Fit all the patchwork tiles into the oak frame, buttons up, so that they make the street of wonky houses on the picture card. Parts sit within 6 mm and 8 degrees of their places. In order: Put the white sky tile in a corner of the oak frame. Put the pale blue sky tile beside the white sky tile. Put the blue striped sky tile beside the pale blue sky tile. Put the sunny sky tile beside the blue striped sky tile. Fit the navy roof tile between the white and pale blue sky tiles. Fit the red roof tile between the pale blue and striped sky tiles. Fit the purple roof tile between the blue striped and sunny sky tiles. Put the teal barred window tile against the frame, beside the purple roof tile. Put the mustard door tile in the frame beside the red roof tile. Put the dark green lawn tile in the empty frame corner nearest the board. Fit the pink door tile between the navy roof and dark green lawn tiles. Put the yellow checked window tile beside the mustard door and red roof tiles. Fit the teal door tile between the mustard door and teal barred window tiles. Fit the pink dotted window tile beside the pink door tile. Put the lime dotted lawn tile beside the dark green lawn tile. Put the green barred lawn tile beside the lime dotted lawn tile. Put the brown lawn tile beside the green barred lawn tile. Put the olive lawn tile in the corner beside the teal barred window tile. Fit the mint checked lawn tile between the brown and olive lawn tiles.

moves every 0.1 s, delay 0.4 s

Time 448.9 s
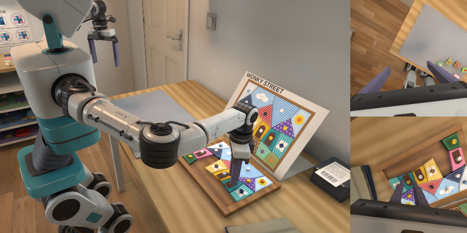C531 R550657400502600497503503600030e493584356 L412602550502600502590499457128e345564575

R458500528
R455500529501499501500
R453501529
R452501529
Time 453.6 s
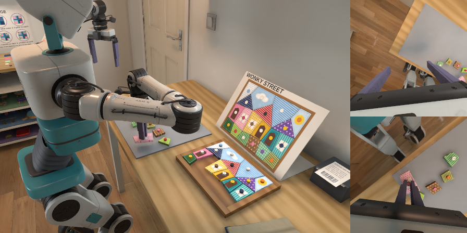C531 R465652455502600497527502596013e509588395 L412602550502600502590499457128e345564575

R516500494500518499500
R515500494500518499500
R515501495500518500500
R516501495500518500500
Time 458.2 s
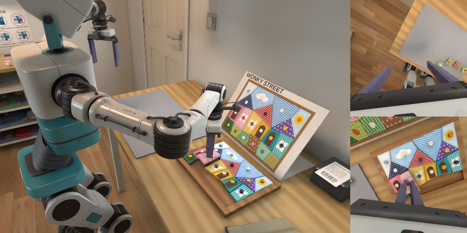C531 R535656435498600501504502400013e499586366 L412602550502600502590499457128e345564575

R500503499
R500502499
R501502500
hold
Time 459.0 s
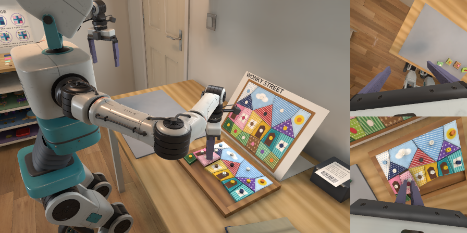C531 R536658435498600501504502400013e500586366 L412602550502600502590499457128e345564575

hold
hold
hold
R499501500
R499502500
R500502501
R500501501
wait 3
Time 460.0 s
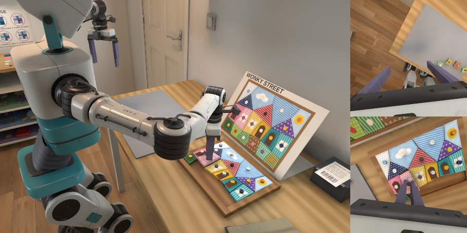C531 R535659435498600501504502400013e499586366 L412602550502600502590499457128e345564575

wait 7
R500500501500501500500
hold
R500501501
hold
hold
R500501500
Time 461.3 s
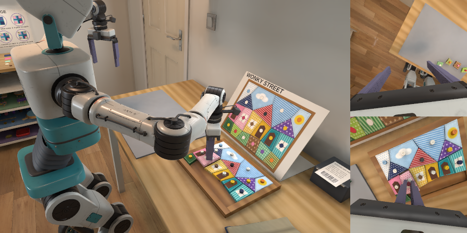C531 R535659435498600502503502400013e500586366 L412602550502600502590499457128e345564575

hold
R500502500
hold
R500501500
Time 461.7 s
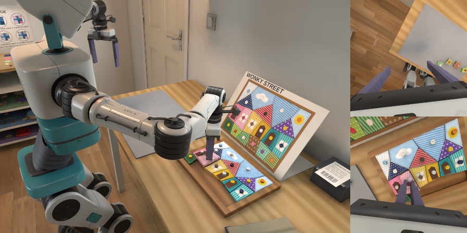C531 R535659435498600501503502400013e500587367 L412602550502600502590499457128e345564575

R500501500
hold
R499501500
hold
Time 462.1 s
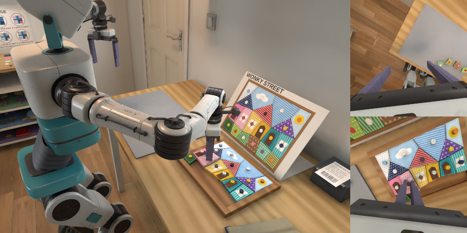C531 R535660435498600501503502400013e500587367 L412602550502600502590499457128e345564575

R500501500
hold
hold
hold
hold
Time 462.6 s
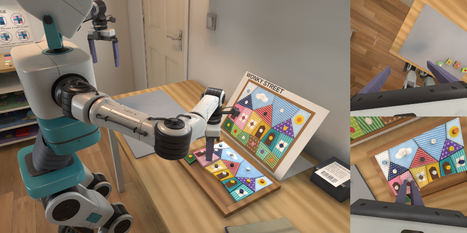C531 R535660435498600501503502400013e500587367 L412602550502600502590499457128e345564575

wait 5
R501500501
R501501501
hold
R501502500
R501502500
hold
R500501500
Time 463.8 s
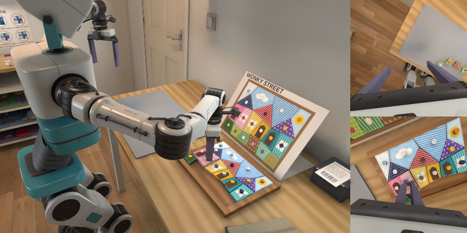C531 R536661436498600501503502400013e500587367 L412602550502600502590499457128e345564575

R500501500
R500501500
hold
hold
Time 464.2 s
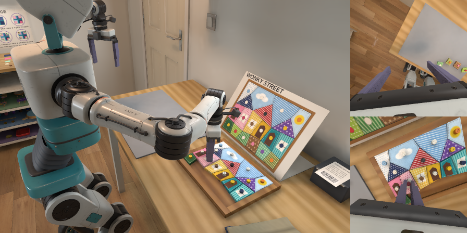C531 R536661436498600501503502400013e500587367 L412602550502600502590499457128e345564575

hold
hold
hold
hold
hold
R500500500500500500517
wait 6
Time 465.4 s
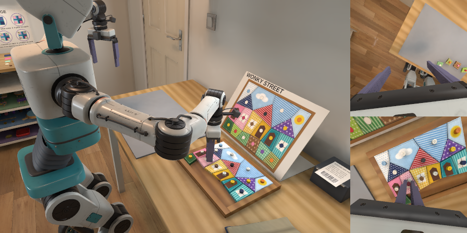C531 R536662436498600501503502400013e500587367 L412602550502600502590499457128e345564575

hold
R500493500
R500487501
R498484501
R495485503
R490489507
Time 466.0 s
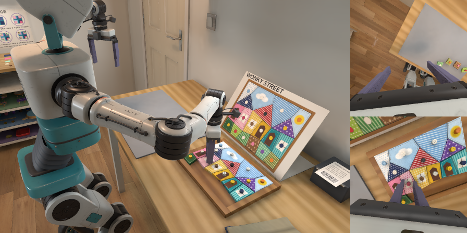C531 R536662436498600501503502400030e500587367 L412602550502600502590499457128e345564575

R484494514
R477496520
R472497523
R467498526
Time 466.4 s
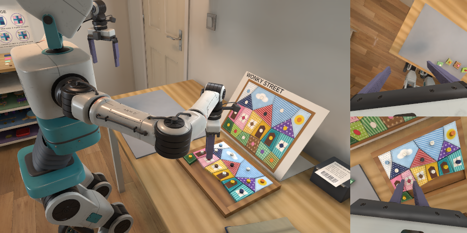C531 R535655436498600502503502400030e500586367 L412602550502600502590499457128e345564575

R464499527
R464500527e508500519
R465501526
R464501527
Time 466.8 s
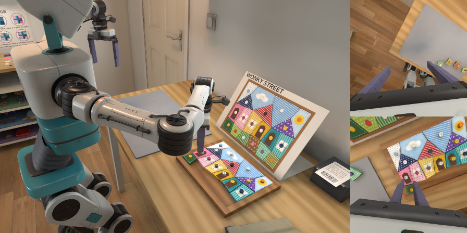C531 R523653446498600501503502400030e502586372 L412602550502600502590499457128e345564575

R462502528
R465501525
R471500520500501501500
R480502513
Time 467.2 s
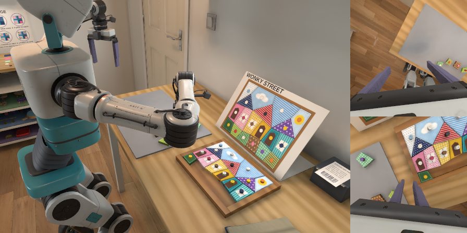C531 R510653456498600501503502400030e505587379 L412602550502600502590499457128e345564575

R487505508
R493510505
R497514502
R499516501
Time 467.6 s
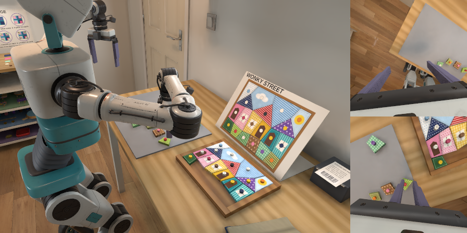C531 R495653467498600501502501400030e508589391 L412602550502600502590499457128e345564575

R500515500e500503498
R500512499
R500507500
R500503500
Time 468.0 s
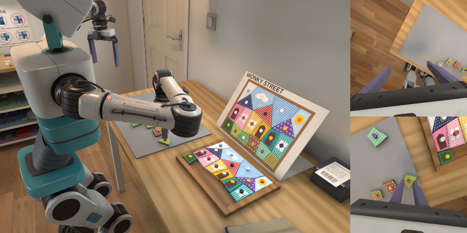C531 R491658469497600501502501400030e508591395 L412602550502600502590499457128e345564575

hold
R500501500
hold
hold
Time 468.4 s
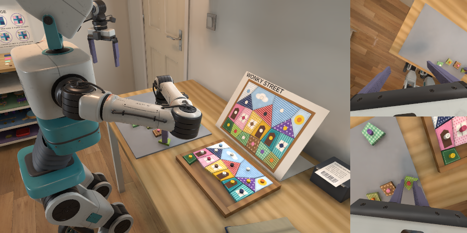C531 R491663469497600501502501400030e508593394 L412602550502600502590499457128e345564575

hold
R500500500500500500470
hold
hold
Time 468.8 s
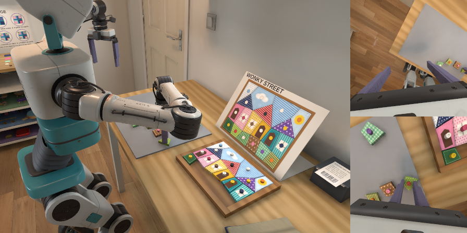C531 R491663469497600501502501400030e508593394 L412602550502600502590499457128e345564575

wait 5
R499492500
R499484499
R501481498500498500500
R502481497500496500500
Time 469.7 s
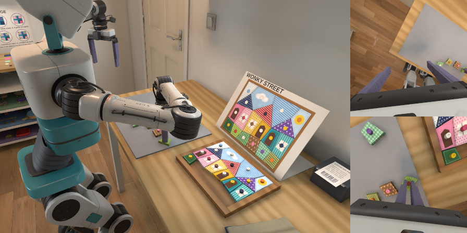C531 R491663469497600501502501400012e508593394 L412602550502600502590499457128e345564575

R502485496500492500500
R504490496500488500500
R506494493500484500500
R507496491500482500500
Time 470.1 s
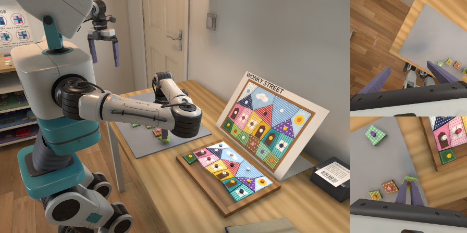C531 R491658469497600502503502400012e508591394 L412602550502600502590499457128e345564575

R508498490500481500500
R509500489500481500500
R509500488500481500500
R509500488500481500500
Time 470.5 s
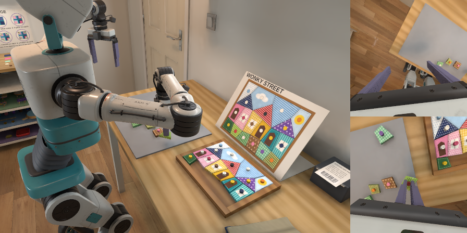C531 R492653467497600501521502402012e508588391 L412602550502600502590499457128e345564575

R509500489500481500500
R510501489499481500500
R510501488499481500500
R509500487500481500500
